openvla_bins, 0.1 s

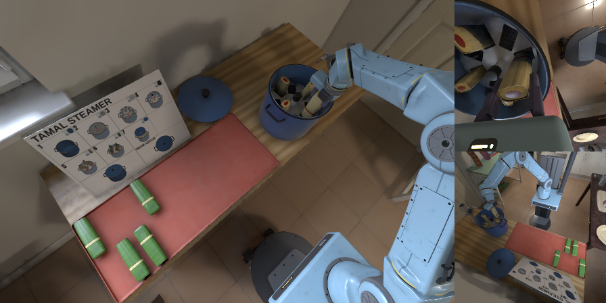R 337 -171 754, 4 32 95, 56 78 -29, 42. Base. Camera 1655, 8 -37 -93

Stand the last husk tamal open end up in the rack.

128 129 130 128 128 128 116 128 128 128
